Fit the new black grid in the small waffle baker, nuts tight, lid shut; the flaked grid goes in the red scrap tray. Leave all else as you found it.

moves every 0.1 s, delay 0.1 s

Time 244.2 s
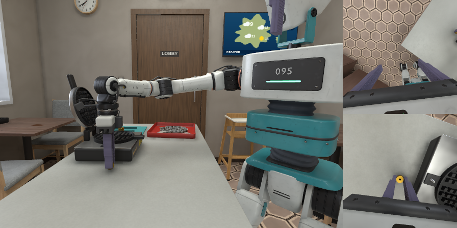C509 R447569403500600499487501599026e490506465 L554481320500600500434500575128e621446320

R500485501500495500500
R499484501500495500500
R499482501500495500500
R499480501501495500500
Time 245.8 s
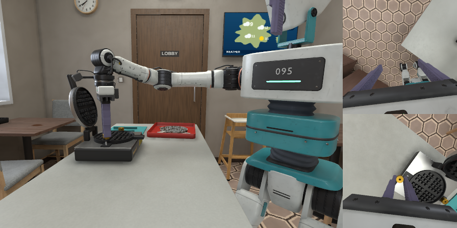C509 R440548418501600499458501591026e490497473 L554481320500600500434500575128e621446320

R494503512501496500500
R496504509501495500500
R498506505500495500500
R500507503500495500500
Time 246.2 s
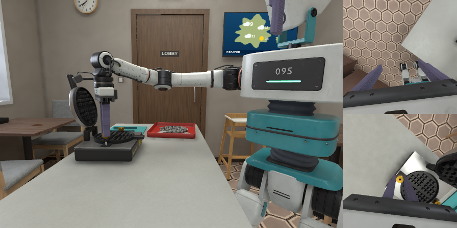C509 R438549423500600500451500587026e490497475 L554481320500600500434500575128e621446320

R500505502
hold
hold
hold
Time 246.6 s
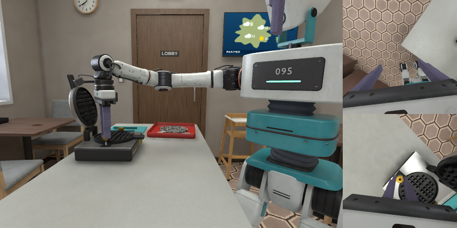C509 R438551423500600500448500586026e490498476 L554481320500600500434500575128e621446320

R500501500
R500502500
R500502500
R500501500
R500501499
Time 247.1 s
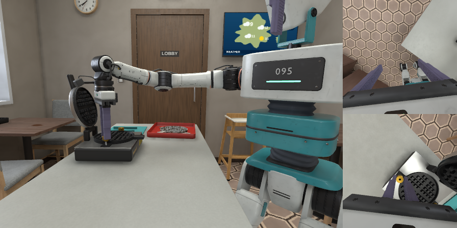C509 R438552423500600500448500586026e490498476 L554481320500600500434500575128e621446320

hold
R500500500
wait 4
R500501499
hold
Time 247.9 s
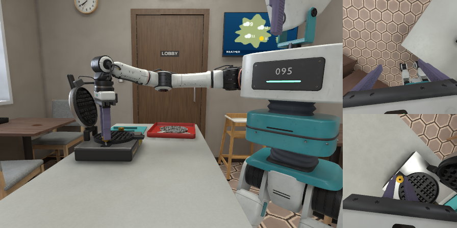C509 R438552423500600500448500586026e490498476 L554481320500600500434500575128e621446320

R500502499
R500502500
R500502501
R500502500
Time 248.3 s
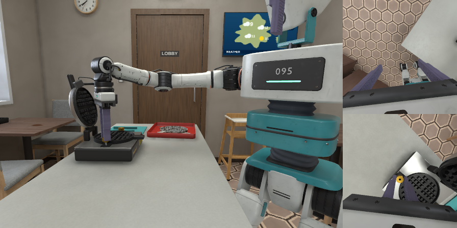C509 R438553423500600500448500586026e490498476 L554481320500600500434500575128e621446320

R500502500
hold
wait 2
R500501500
R500502500
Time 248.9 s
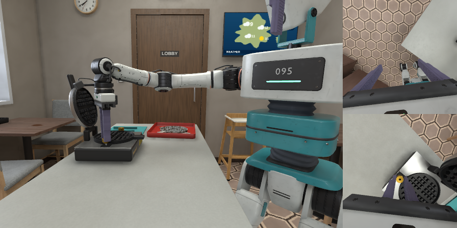C509 R438554423500600500448500586026e490499476 L554481320500600500434500575128e621446320

R500502500
R500502500
R500501500
R499502500
hold
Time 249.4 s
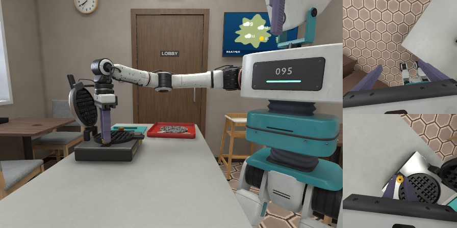C509 R438555423500600500448500586026e490499476 L554481320500600500434500575128e621446320

hold
hold
R500502500500513500500
R500502500500527500500
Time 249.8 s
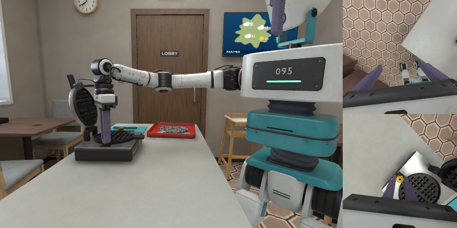C509 R438555423500600500455500589026e490499476 L554481320500600500434500575128e621446320

R500502500500532500500
R500502500500532500500
R500502500500532500500
R500503500500532500500
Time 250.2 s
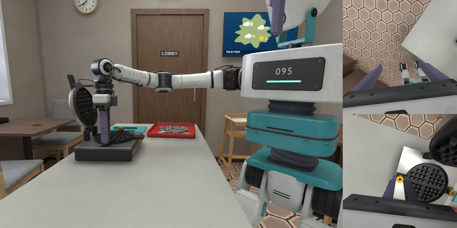C509 R438555423500600500501500600026e490499476 L554481320500600500434500575128e621446320

R499503500500533500500
R499502500500533500500
R499502500500532500500
R499502500500531500500
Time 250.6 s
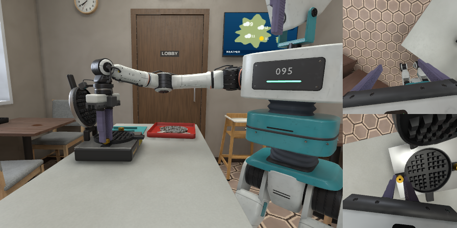C509 R438555423500600500548500588026e490500476 L554481320500600500434500575128e621446320

R499502500500527500500
R499502500500523500500
R499502500500527500500
R499502500500533500500
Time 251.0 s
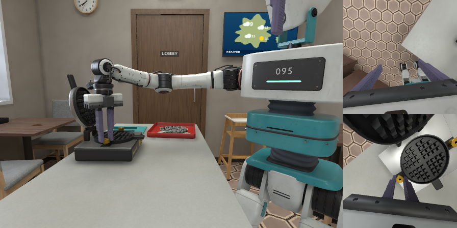C509 R438555423500600499578500562026e490500475 L554481320500600500434500575128e621446320

R499502500500537500500
R499502500500537500500
R499502500500537500500
R499502500500537500500
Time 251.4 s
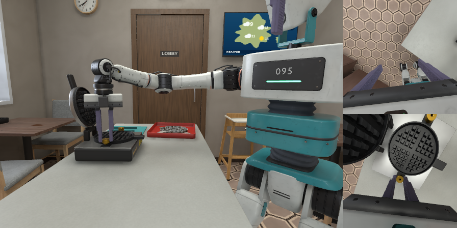C509 R438555423500600500599500512026e490501475 L554481320500600500434500575128e621446320

R499502500500537500500
R499502500500537500500
R499502500500538500500
R499502500500538500500
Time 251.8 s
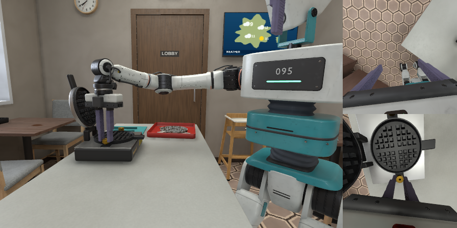C509 R438555423500600500591500458026e490501475 L554481320500600500434500575128e621446320

R499502500500537500500
R500502500500537500500
R500502500500537500500
R500502500500537500500
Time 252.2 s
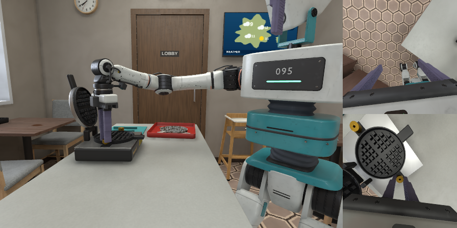C509 R438555423499600500555500416026e490502475 L554481320500600500434500575128e621446320

R500502500500537500500
R500502500500537500500
R500502500500537500500
R500502500500536500500
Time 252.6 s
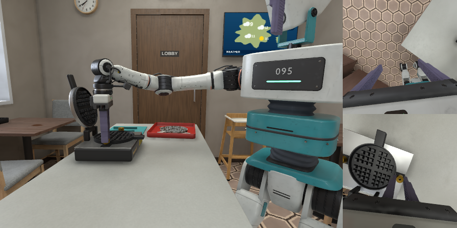C509 R438555423499600500502500400026e490503475 L554481320500600500434500575128e621446320

R500502500500530500500
R500503500500524500500
R500503500500526500500
R500503499500530500500
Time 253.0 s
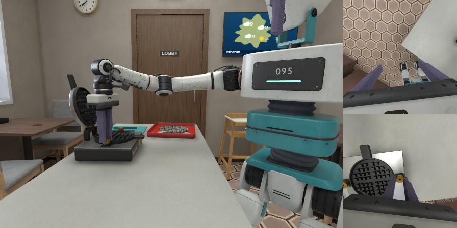C509 R438555423500600500461500408026e490503474 L554481320500600500434500575128e621446320

R500503499500533500500
R500502499500534500500
R500502499500534500500
R500502499500533500500
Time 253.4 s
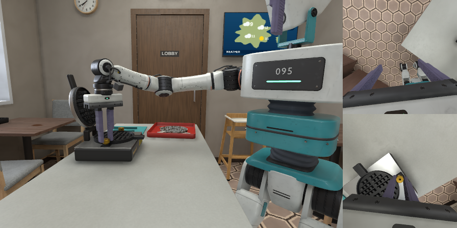C509 R438555423500600501422500438026e490504474 L554481320500600500434500575128e621446320

R500502499500533500500
R500502499500534500500
R500502498500534500500
R500502498500533500500
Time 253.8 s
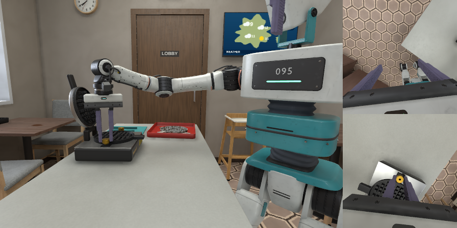C509 R438555423500600501401500483026e490505474 L554481320500600500434500575128e621446320

R500502498500533500500
R500502498500531500500e500499500
R500502498500520500500
hold
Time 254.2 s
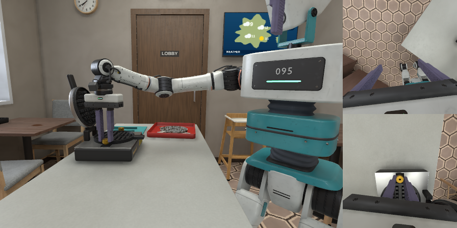C509 R438555423501600501403500524026e490505474 L554481320500600500434500575128e621446320

hold
hold
R500499498
R500497498
hold
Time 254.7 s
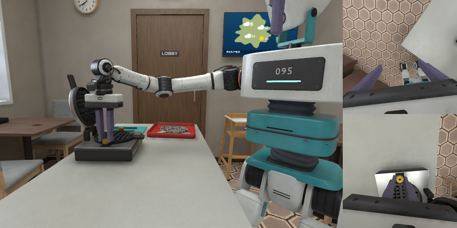C509 R438555423501600501403500525026e490505474 L553481320500600500434500575128e621446320

R500497498499500500500
hold
hold
R500498498
R499499498499500500514
R499499498499500500512
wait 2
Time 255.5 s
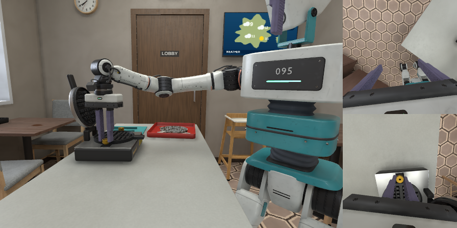C509 R438555423500600500403500525037e490504473 L554481320500600500434500575128e621446320

R501500500500496500500
R501500500500478500500
R500501500500459500500
R499500500500450500500
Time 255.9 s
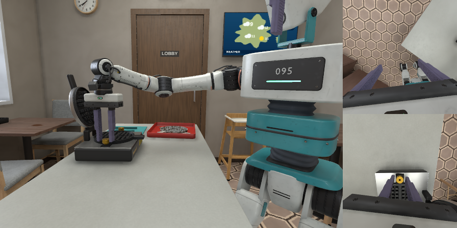C509 R438555422500600500400500503038e490504473 L554481320500600500434500575128e621446320

R500500501500448500500
R500500501500448500500
R500500501500449500500
R500500501500449500500
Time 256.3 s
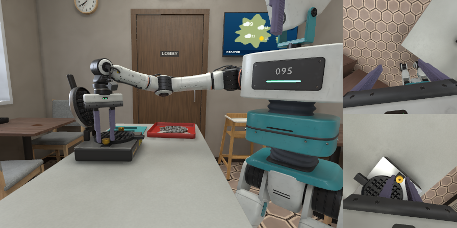C509 R438555423500600501427501431038e490503474 L554481320500600500434500575128e621446320

R500500500500448500500
R500500500500448500500
R500500500500448500500
R500500500500448500500
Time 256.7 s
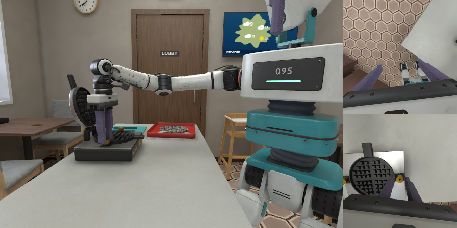C509 R438555423500600501497501400038e490502474 L554481320500600500434500575128e621446320

R500500499500448500500
R500500499499449500500
R501500500500449500500
R500500501500448500500
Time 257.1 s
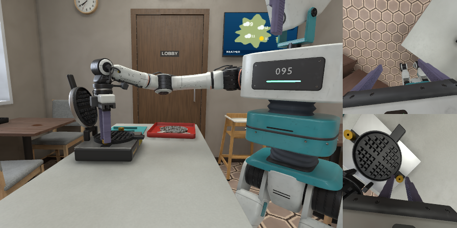C509 R438555423499600500569500427038e490501475 L554481320500600500434500575128e621446320

R500500500500448500500
R500501500500448500500
R500501500500448500500
R500500500500449500500
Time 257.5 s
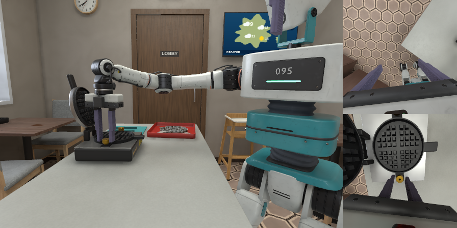C509 R438555423499600500600501498038e490500476 L554481320500600500434500575128e621446320

R500500500500449500500
R500500501500448500500
R499500501500448500500
R499500500500448500500
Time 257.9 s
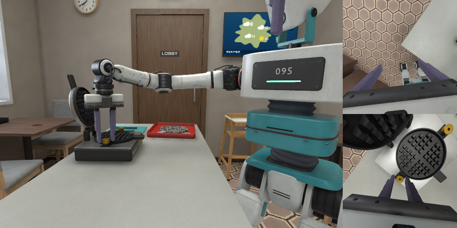C509 R438555423499600499572501569038e490500476 L554481320500600500434500575128e621446320

R500500499500448500500
R500500499501448500500
R500500500501448500500
R500500500500449500500
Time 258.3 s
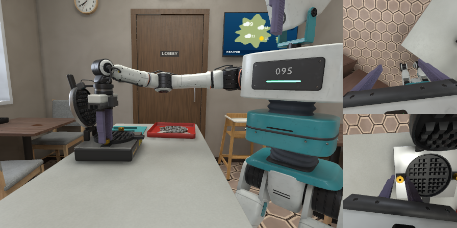C509 R437555423500600500501500600038e490499476 L554481320500600500434500575128e621446320

R500500501500452500500
R500500501500470500500
R500500500500490500500
hold
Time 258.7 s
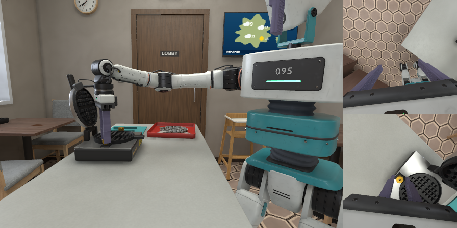C509 R437555423500600499448501585038e490499476 L554481320500600500434500575128e621446320

hold
hold
R500500500500500500462
hold
hold
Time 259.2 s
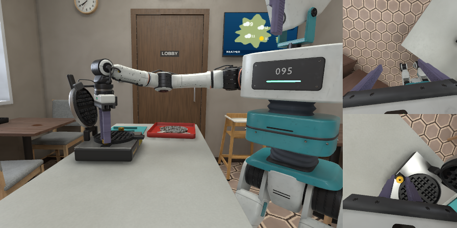C509 R437555423500600499448501585026e490499476 L554481320500600500434500575128e621446320

hold
R500501500500503500500
R501501501500517500500
R501501501500532500500
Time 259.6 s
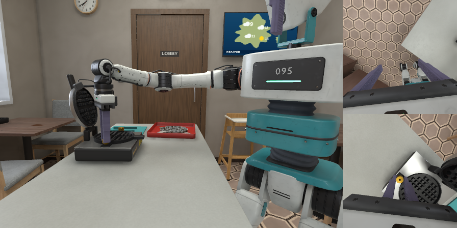C509 R437555423500600499458501591025e490499476 L554481320500600500434500575128e621446320

R501501500500538499500
R501501500500540499500
R501501500500540500500
R501501499500540500500
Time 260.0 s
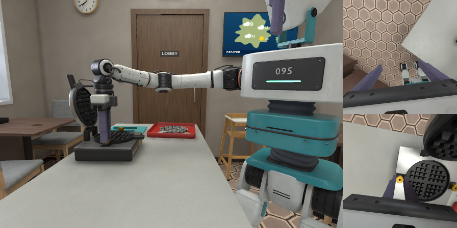C509 R437555423500600499516501599025e490499476 L554481320500600500434500575128e621446320

R501500499500540499500
R501500499500538499500
R501500499500530500500
R501500499500524500500
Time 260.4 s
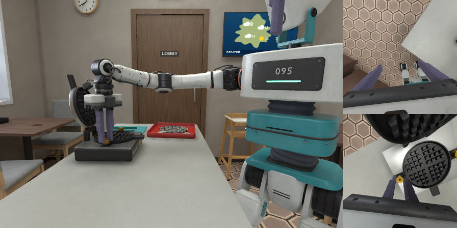C509 R438555423499600500565501576025e490500476 L554481320500600500434500575128e621446320

R501500499499531500500
R500500499499541500500
R500500499500546500500
R500500499500547500500
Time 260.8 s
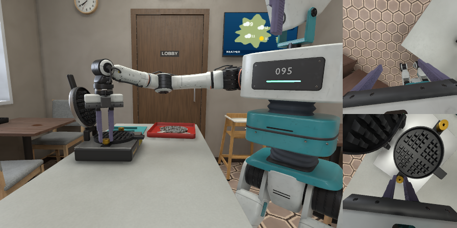C509 R438555423499600500596501529025e490501475 L554481320500600500434500575128e621446320

R500500499499547500500
R500500499499547500500
R500500499499547500500
R500500499500547500500
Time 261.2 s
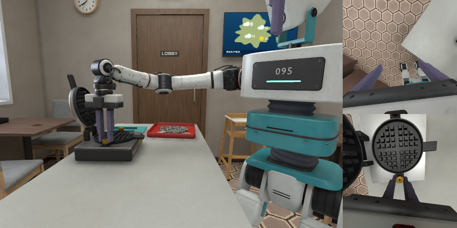C509 R438555423499600500591501459025e490501475 L554481320500600500434500575128e621446320

R500500499500547500500
R500500499500547500500
R500500499500547501500
R500500499500547501500
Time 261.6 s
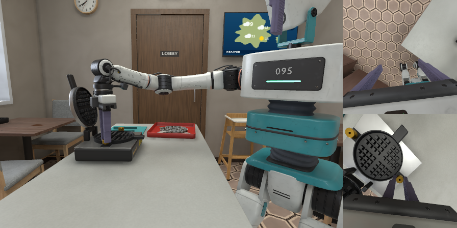C509 R438555423500600501542501409025e490502475 L554481320500600500434500575128e621446320

R500500499500547500500
R500500500500545500500
R499500500500535500500
R499500500500526500500
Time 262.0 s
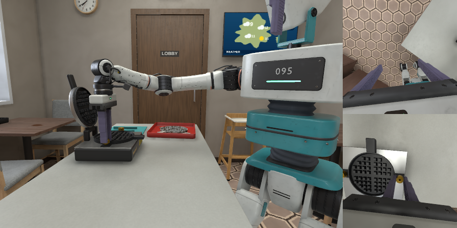C509 R438555423500600501479501402025e490503474 L554481320500600500434500575128e621446320

R499500500500529501500
R500500500500535500500
R500500500500539500500
R500501500500540500500
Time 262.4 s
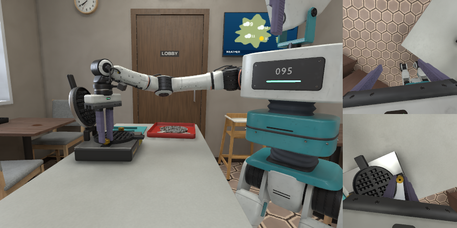C509 R438555423500600501434501424025e490504474 L554481320500600500434500575128e621446320

R500500500500540500500
R500500500500540500500
R499500500500539500500
R499500500500539500500
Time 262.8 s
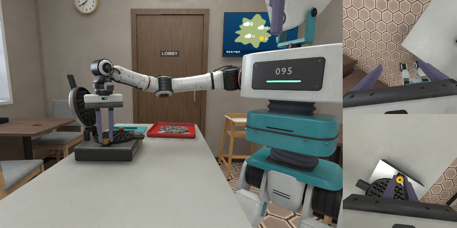C509 R438555423501600500403501475025e490505474 L554481320500600500434500575128e621446320

R499500500500540500500
R499500501500537500500
R499500501500523500500
hold
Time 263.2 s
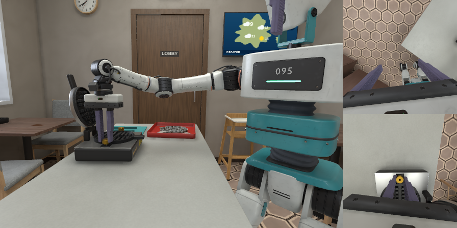C509 R438555423501600500403501524025e490505474 L554481320500600500434500575128e621446320

hold
R499499501500500500500
hold
R499499501500500500515
R499499501500500500513
hold
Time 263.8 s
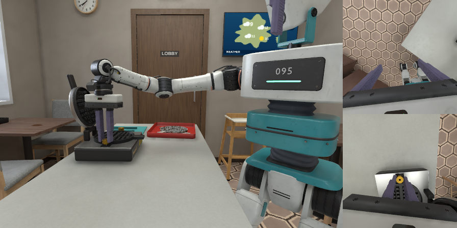C509 R438555423501600500403501526027e490505474 L554481320500600500434500575128e621446320

R500500500
R501500499500496500500
R501500499500478500500
R500500500500458500500
